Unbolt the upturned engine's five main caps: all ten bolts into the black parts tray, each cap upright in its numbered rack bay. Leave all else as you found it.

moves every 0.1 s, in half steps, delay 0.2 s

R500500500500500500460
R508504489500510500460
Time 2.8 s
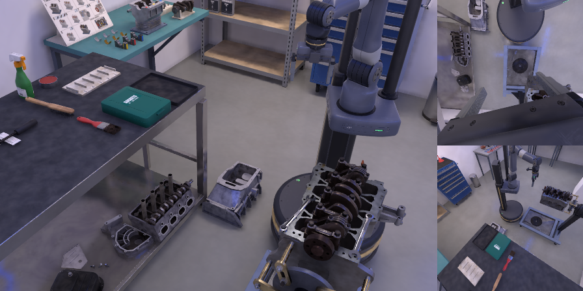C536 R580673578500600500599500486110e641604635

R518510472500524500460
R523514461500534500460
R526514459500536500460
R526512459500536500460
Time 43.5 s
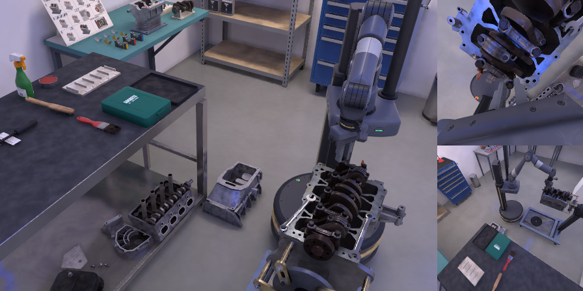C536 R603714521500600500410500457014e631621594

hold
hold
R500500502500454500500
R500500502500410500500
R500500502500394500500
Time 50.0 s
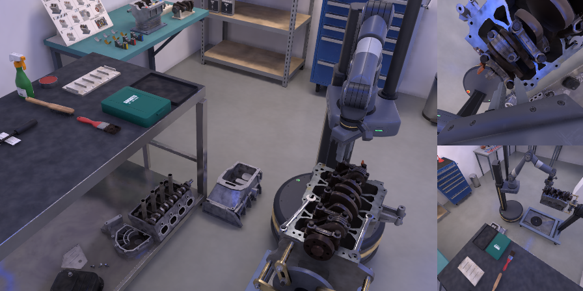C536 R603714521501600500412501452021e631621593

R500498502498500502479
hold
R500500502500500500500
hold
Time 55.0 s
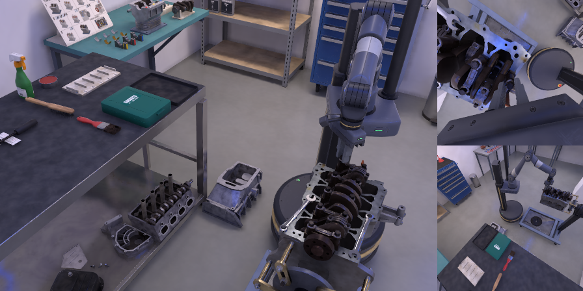C536 R603713521500600500495500600021e631621594

R500498502500606500500
R500498502500608500500
R500498502500608498500
R500500502500608498500
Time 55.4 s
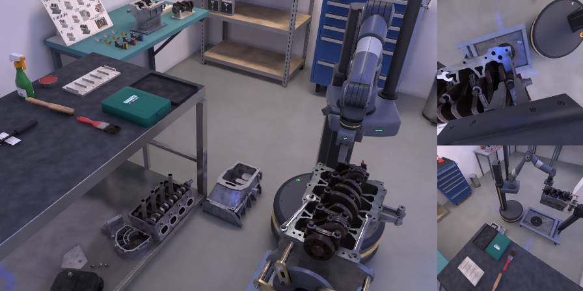C536 R603713521500600500561500579021e631621594

R500500502502608500500
R501498504502608500500
R501498504500606500500
R500498502500608500500
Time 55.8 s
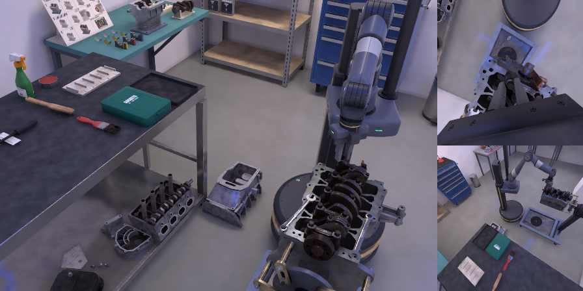C536 R603714521500600501599500511021e631621594

R498498500500608500500
R500498502500608500500
R500498502500608500500
R500498502500608500500
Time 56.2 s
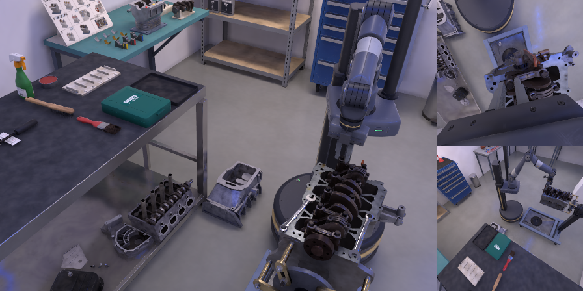C536 R603713521500600500577500436021e631621594

R500498502500608500500
R500498502500606500500
R500500502500606500500
R500500500500608500500
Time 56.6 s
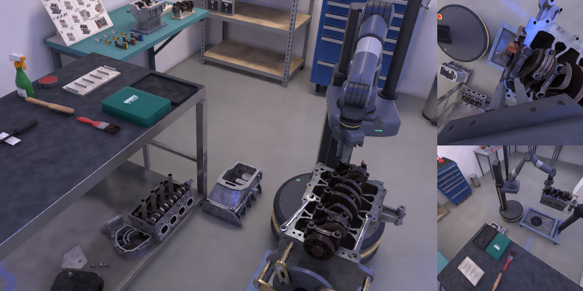C536 R603713521501600500507500400021e631621594

R500500500500608500500
R500498502500608500500
R500498502500600500500
R500498502500564500500
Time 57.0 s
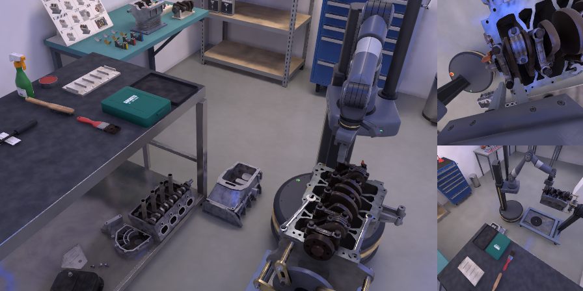C536 R602714521501600500433500426021e630621594

hold
hold
R502500502500500502479
hold
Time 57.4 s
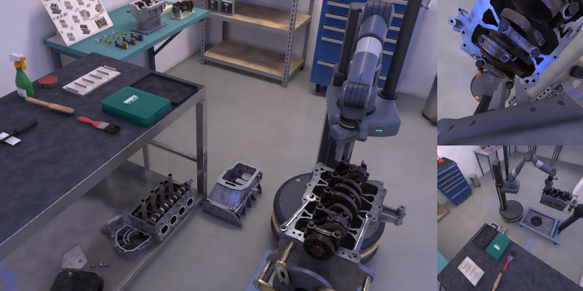C536 R602713521501600500410501456021e630621594

R500500502500500500500
hold
hold
hold
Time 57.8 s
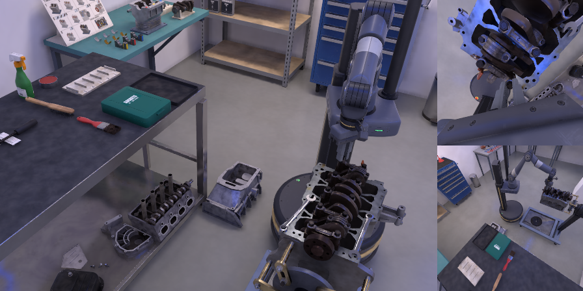C536 R603713521500600500410500456013e631621594

R498500502500456500500
R498498502500410500500
R498498502500392500500
R498498502500390500500
R498498502500390500500
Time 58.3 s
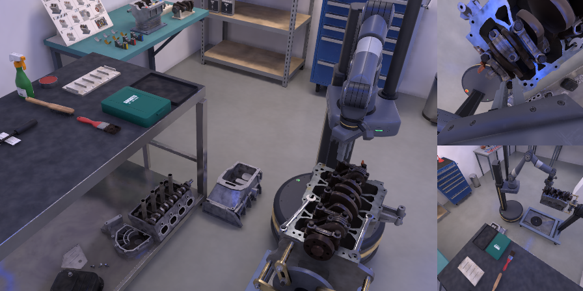C536 R603713521500600500435500424013e631621594

R498498502500392500500
R498498502500390500500
R498498502500392500500
R498498502500392500500
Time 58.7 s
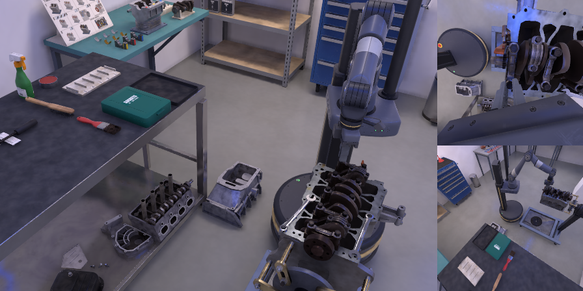C536 R603713521500600500521500402013e631621594

R498498502500392500500
R498496500500392500500
R498496500500392500500
R498496500498392500500
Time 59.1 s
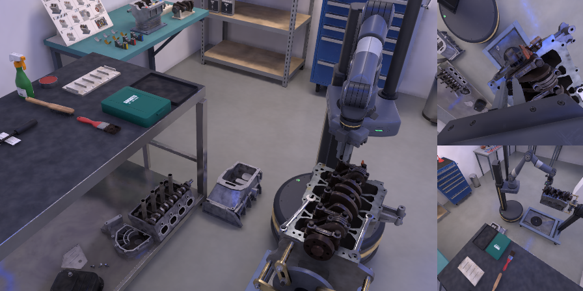C536 R603713521500600500579500439013e631621594

R498496502498390500500
R498494502500392500500
R498494502500392500500
R498494502498394500500
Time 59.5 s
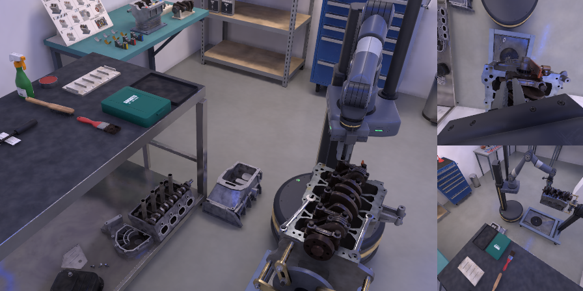C536 R603713521500600500599500516013e631621594

R498494502498392500500
R500494502500392500500
R500494502500392500500
R500492500498394500500
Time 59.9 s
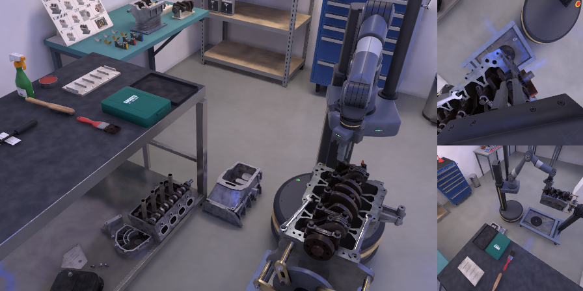C536 R603713521500600500557500582013e631621594

R500492500498392500500
R500492502498392500500
R500492502498392500500
R500490502500392500500
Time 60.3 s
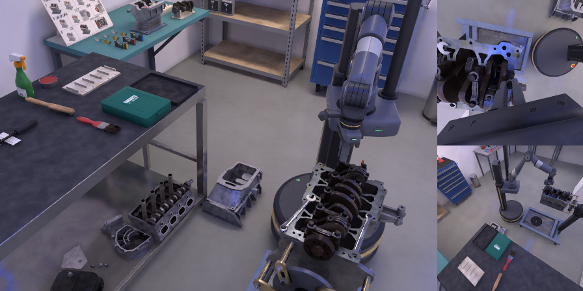C536 R603713521500600500481500598013e631621594

R500490502500400500500
R500490502498438500500
R500490502500478500500
R500490502500496500500
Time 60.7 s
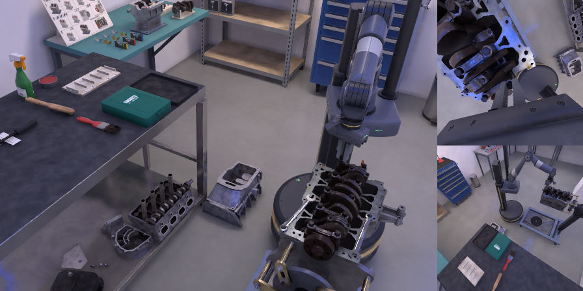C536 R603713521500600500419500559013e631621594

hold
hold
R500496502500500500514
R500500502500500500508
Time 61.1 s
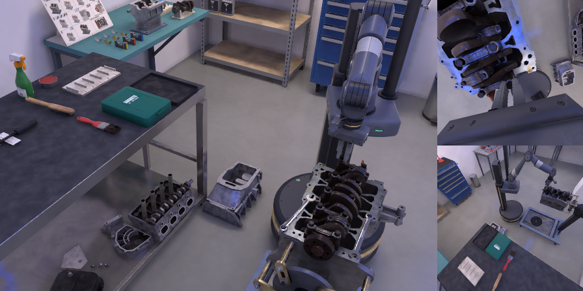C536 R603713521500600500417500556013e631621594

R500502502
R500504502500508500500
R500502502500546500500
R500500502500584500500
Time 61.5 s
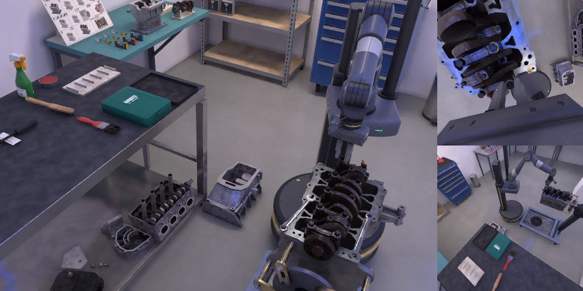C536 R602713521500600500418500558021e631621594

R500500502500604500500
R502498502500608500500
R501498504500606500500
R499500504500608500500
